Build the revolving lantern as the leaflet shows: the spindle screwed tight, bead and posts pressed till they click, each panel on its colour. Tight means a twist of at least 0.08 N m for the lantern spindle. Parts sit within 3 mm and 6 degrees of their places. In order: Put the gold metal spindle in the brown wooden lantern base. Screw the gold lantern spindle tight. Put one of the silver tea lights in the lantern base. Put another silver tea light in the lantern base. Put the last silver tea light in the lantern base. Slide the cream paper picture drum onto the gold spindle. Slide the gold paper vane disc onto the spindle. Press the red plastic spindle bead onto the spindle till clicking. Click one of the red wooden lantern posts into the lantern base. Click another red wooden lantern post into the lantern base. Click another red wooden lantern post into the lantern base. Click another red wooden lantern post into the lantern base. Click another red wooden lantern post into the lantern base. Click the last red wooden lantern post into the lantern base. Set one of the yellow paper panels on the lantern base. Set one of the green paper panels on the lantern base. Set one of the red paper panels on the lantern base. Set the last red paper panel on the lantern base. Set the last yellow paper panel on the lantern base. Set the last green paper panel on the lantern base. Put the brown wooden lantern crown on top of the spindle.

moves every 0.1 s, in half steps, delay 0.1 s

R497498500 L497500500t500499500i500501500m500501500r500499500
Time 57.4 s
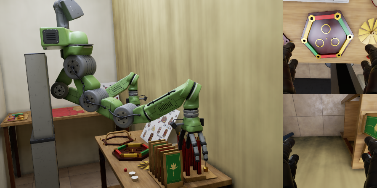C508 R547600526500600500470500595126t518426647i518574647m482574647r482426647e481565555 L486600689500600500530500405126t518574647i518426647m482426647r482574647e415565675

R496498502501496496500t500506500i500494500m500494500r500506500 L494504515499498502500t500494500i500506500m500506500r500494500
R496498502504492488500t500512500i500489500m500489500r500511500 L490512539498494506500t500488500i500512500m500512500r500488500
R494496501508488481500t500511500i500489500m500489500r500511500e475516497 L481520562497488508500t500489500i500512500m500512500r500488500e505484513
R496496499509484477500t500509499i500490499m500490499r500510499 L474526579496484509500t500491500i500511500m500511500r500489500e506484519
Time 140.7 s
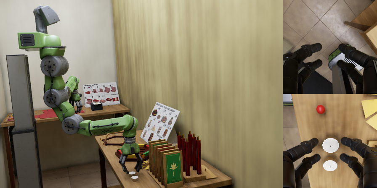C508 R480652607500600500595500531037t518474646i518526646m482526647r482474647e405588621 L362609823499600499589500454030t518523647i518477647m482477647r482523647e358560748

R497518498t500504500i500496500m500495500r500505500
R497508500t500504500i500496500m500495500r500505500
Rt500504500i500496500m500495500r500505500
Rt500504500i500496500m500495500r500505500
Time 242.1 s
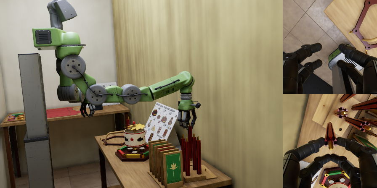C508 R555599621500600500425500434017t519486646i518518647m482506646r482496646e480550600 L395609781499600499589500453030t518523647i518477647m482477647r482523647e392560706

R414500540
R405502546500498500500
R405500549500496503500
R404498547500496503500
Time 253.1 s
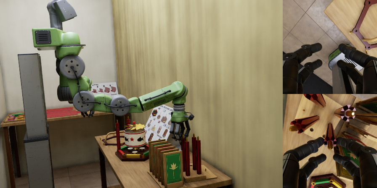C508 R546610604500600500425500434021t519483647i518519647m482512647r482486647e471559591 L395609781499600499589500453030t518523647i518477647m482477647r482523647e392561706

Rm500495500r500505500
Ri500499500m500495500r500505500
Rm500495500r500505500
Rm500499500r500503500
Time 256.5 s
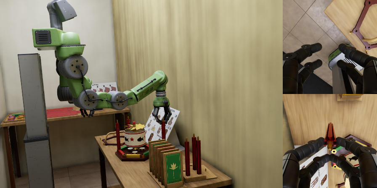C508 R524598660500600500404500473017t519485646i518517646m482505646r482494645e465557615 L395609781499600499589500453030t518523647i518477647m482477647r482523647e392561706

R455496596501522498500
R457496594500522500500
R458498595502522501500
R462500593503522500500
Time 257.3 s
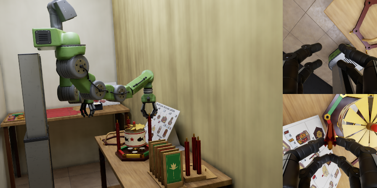C508 R508599701500600499400500505017t519485646i518517646m482504646r482494645e463549640 L395609781499600499589500453030t518523647i518477647m482477647r482523647e392561706

R468498570503516499500
R478504546503512500500
R491510523
R499510509503502499500
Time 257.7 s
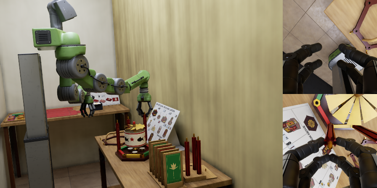C508 R503601713500600500401500514017t519485646i518517646m482505646r482494645e462542647 L395609781499600499589500453030t518523647i518477647m482477647r482523647e392561705

R499504504501502498500
R499502502
hold
hold
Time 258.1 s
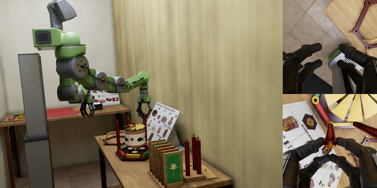C508 R503602714500600500401500515017t519485646i518517646m482504646r482494645e462540648 L395609781499600499589500453030t518523647i518477647m482477647r482523647e392561705

hold
hold
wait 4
R499500494500498500500
R501502496
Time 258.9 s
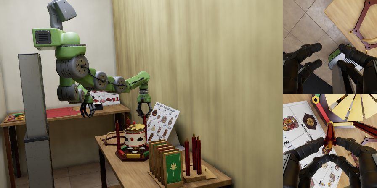C508 R503602714500600500401500515017t519485646i518517646m482504646r482494645e462540648 L395609781499600499589500453030t518523647i518477647m482477647r482523647e392561706

R501504496500498500500
R498504496
R496508495
R496508495
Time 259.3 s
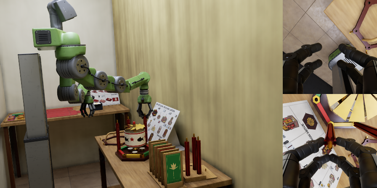C508 R503603714500600500401500514017t519485646i518517646m482504646r482494645e462540648 L395609781499600499589500453030t518523647i518477647m482477647r482523647e392561706

R498508496
R498508496
R498510496
R496512495
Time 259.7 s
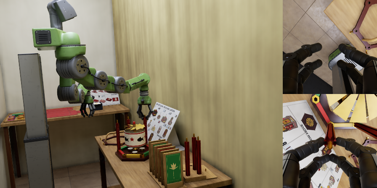C508 R503605714500600500401500514017t519485646i518517646m482504646r482494645e462541648 L395609781499600499589500453030t518523647i518477647m482477647r482523647e392561706

R496510495503500500500
R498510496
R499512494500500500500
R500514493
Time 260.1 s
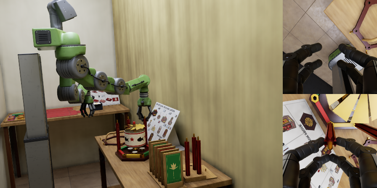C508 R503607714500600501401500514017t519485646i518517646m482504646r482494645e462541648 L395609781500600499589500453030t518523647i518477647m482477647r482523647e392561706

hold
hold
hold
hold
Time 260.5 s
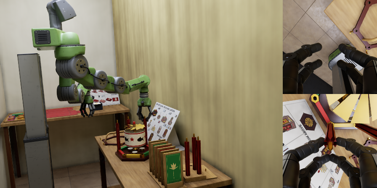C508 R503608714500600500401500514016t519485646i518518646m482504646r482494645e462541648 L395609781500600499589500453030t518523647i518477647m482477647r482523647e392561706

R499506494t500512495i500482494m500483491r500516492
R499500494t500509496i500487496m500488494r500512494
R497496493t500507497i500490497m500491496r500509496
R497492493t500505498i500492498m500493497r500506497
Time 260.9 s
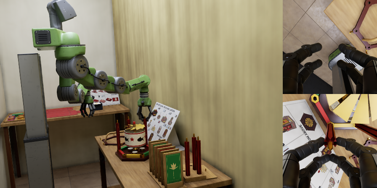C508 R503607714500600500401500514017t519485646i518518646m482505646r482494645e462542648 L395609781499600499589500453030t518523647i518477647m482477647r482523647e392561706

R498488496t500504498i500493498m500495497r500505498
R498486496t500503499i500494499m500496498r500504499
R496486495t500502499i500495499m500497499r500503499
R496488495
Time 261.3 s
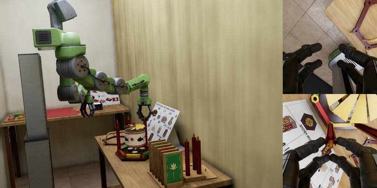C508 R503605714500600501401500514018t519485646i518519647m482506646r482493646e462542648 L395609781499600499589500454030t518523647i518477647m482477647r482523647e392561705

Ri500496499m500497499r500503499
Rt500501500m500497499r500502499
hold
Rm500498499
Ri500498499r500501499
Rt500501500i500499500m500499500r500501500
R498496496t500499500i500501500m500501500r500499500
R498478496t500498500i500501500m500502500r500499500
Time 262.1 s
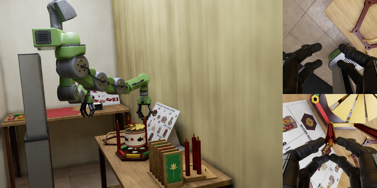C508 R503605714500600500401500514019t519485646i518519647m482506646r482492646e462542648 L395609781499600499589500453030t518523647i518477647m482477647r482523647e392561705

R501458496500496500500t500497500i500502500m500502500r500498500
R507452486500486500500t500495500i500504500m500508500r500492500
R515460474500476500500t500490500i500509499m500517500r500484500
R526472459500462500500t500489500i500510499m500519500r500483500
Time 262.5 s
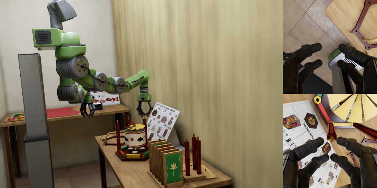C508 R504597712500600501400500507026t519480646i518522647m482511646r482487646e462541646 L395609781499600499589500453030t518523647i518477647m482477647r482523647e392561706

R535484454500448500500t500493500i500506499
R541502448500442500500t500498500i500501500
R541518448500440500500
R540532453500442500500
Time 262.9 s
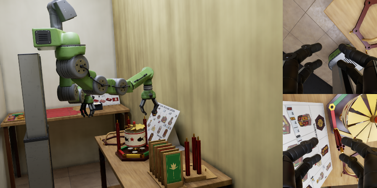C508 R512596703500600501405500469041t519471646i518529646m482527646r482473646e466544640 L395609781499600499589500453030t518523647i518477647m482477647r482523647e392561706

R538540456498446499500
R530534465498456499500
R518526474500468500500
R509512487500484500500
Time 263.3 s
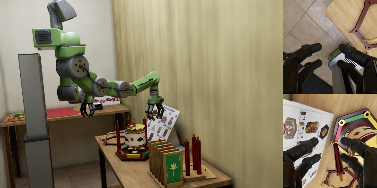C508 R520603695500600500422500437040t519472646i518528646m482528646r482472646e469546637 L395609781499600499589500453030t518523647i518477647m482477647r482523647e392561706

R502504494
hold
R497498498501500498500
hold
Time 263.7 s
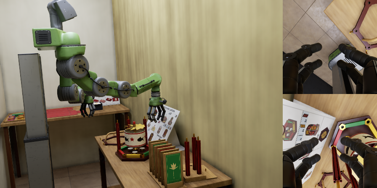C508 R521605694500600500425500434040t519472647i518528646m482528646r482472646e469546636 L395609781499600499589500453030t518523647i518477647m482477647r482523647e392561706

R498498496
hold
R498490496e502484501 L499488497e501492503
R498474496e501468503 L499474497e501476503
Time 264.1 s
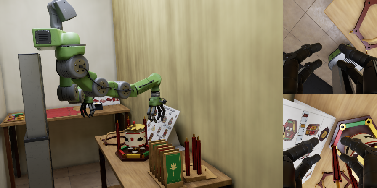C508 R521604694500600501425500434040t519472647i518528646m482528646r482472646e469546636 L395609781499600499589500453030t518523647i518477647m482477647r482523647e392561706

R497456498e501454503 L498458499e501458503
R497446498e502448504 L498448496e501450503
R498440496e502446504 L498440496e501446503
R498442496e503446502 L498442496e500448503
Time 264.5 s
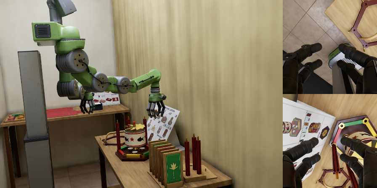C508 R521595694500600501425500434040t519472647i518528646m482528646r482472646e469536636 L395600781499600499589500454030t518523647i518477647m482477647r482523647e392551706

R498448496e503448502 L500446497e500452503
R498454496e502452504 L498452499e500454503
R498464496e502456501 L498464499e500460503
R500478497e502468501 L500480497e502474501
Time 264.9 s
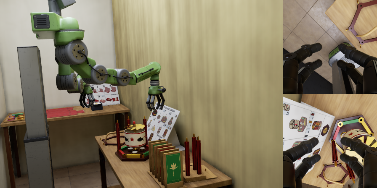C508 R521584694500600501425500434040t519472647i518528646m482528646r482472646e469526636 L395589781499600499589500453030t518523647i518477647m482477647r482523647e392541706

L500492497
hold
hold
hold
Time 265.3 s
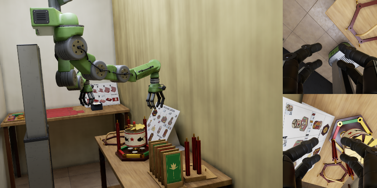C508 R521583694500600501425500434040t519472647i518528646m482528646r482472646e469524636 L395588781499600499589500453030t518523647i518477647m482477647r482523647e392539706

R497498493
R504500476
R516504455
R528510432
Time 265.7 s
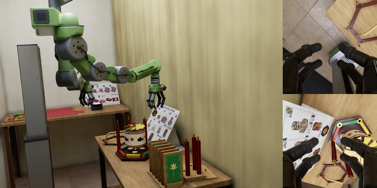C508 R523583690500600501425501434040t519472647i518528646m482528646r482472646e469527633 L395588781499600499589500453030t518523647i518477647m482477647r482523647e392539706

R537514416
R537516409
R533516406
R536518403
